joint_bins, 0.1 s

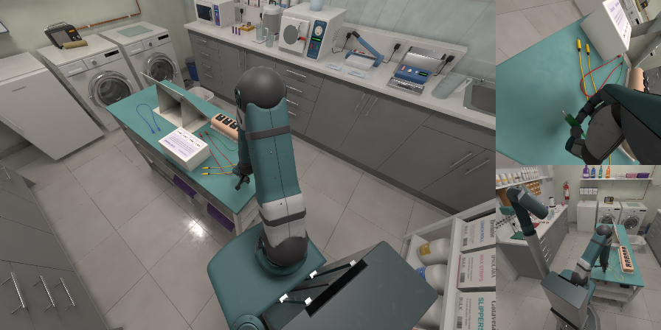R joints 14 34 138 -19 -32, 427 -98 42, -16 -29 -94, 95 20 -23, 1, tips 17 34 107, 19 54 108, 7 45 63. Torso joints 668. Base. Head -31 53. Camera 4 135 812, 52 -31 -80, -51 -86 0

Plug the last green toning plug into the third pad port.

135 127 127 134 99 0 128 129 127 128 127 128 128 128 128 128 128 128 128 128 128
